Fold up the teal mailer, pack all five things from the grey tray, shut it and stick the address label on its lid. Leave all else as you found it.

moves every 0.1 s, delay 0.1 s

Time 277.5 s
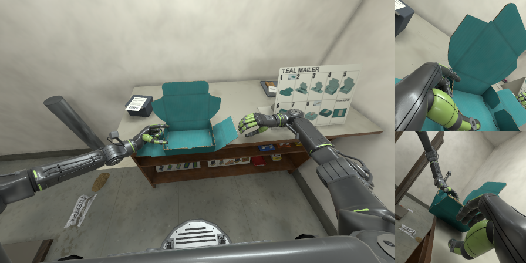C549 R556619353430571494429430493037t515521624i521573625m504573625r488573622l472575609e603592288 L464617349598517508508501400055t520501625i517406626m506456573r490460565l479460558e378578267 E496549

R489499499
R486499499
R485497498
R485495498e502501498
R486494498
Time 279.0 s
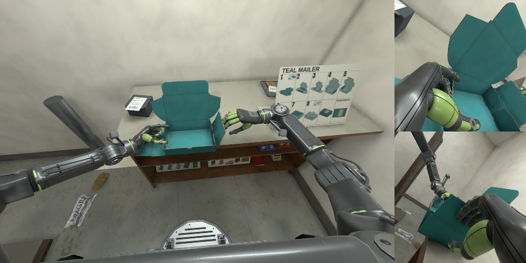C549 R535612350430571494429430493036t515521624i521573625m504572625r488573622l472575609e602595287 L464617349598517508508501400055t520501625i517406626m506456573r490460565l479460558e378578267 E496549

R485496499
R485496499m499501500
R484497498
R484498498
R484499499m500502501
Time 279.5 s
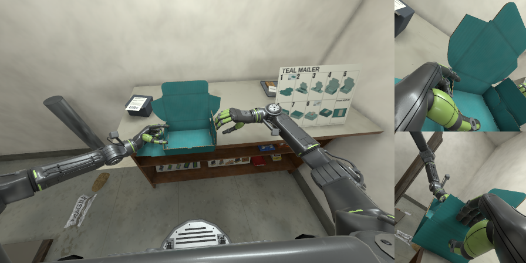C549 R526610350430571494429430493036t515521624i521573625m503572625r488573622l472575609e600595288 L464617349598517508508501400055t520501625i517406626m506456573r490460565l479460558e379578267 E496549

R486500499
R489500499
R493500500
Ri500502501
Ri500503501
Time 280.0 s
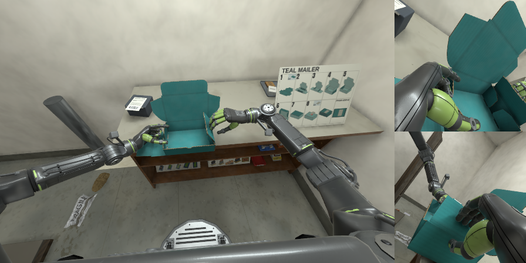C549 R521610350430571494429430493035t515521624i521571625m504572625r488573622l472575609e598597289 L464617349598517508508501400055t520501625i517405626m506456573r490460565l479460558e378578267 E496549

R499500499
Rm501502500
Ri501504501
hold
R498501499i500505501
R497502498500500499500i500505501m499499500
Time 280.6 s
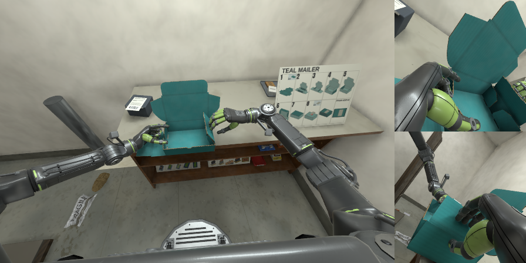C549 R521610350430571494429430493036t515521624i521571625m505574625r488573622l472575609e598597289 L464617349598517508508501400055t520501625i517406626m506456573r490460565l479460558e378578267 E496549

R495504498500500498500
R494506499500500497500
R492506499500500496500i500505500
R492507498500500496500
R493507498501500495500
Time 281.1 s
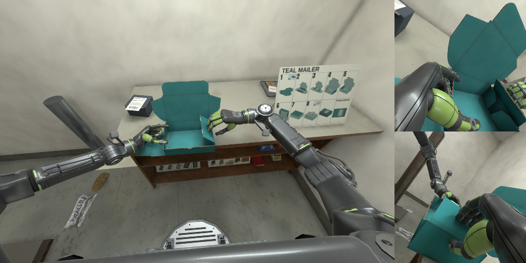C549 R519613350433574494426433493037t515521624i521573626m504572625r488573622l472575609e597597290 L464617349598517508508501400055t520501625i517405626m506456573r490460565l479460558e378578267 E496549

R495508498501500492500
R496507498500500491500i500498500
R497506498500500491500i500497500m501500501e504491504
R497504499501500491500i500497500
R497502499501500491500
